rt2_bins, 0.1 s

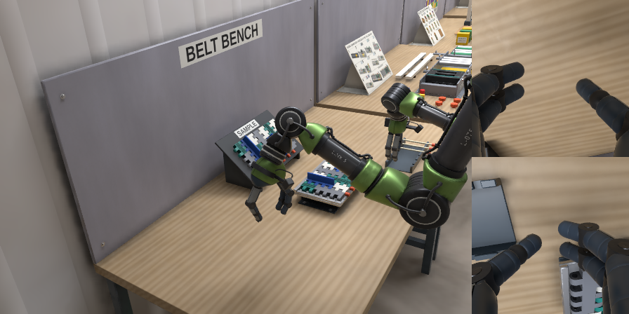R 410 -326 906, 0 14 -99, 1 99 14, 16, tips 0 -17 146, 12 16 147, -12 16 147. L 528 338 1022, 0 0 -100, 43 90 0, 50, tips 0 34 146, 12 -33 147, -12 -33 147. Base. Camera 36 1111 1641, 54 -71 -45, -82 -57 -8

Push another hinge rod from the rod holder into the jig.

0 125 107 128 123 129 128 223 128 128 128 128 128 128 128 128 128 128 128 128 128 128 128 154 128 128 128 128 128 128 128 128 128 128 128 128
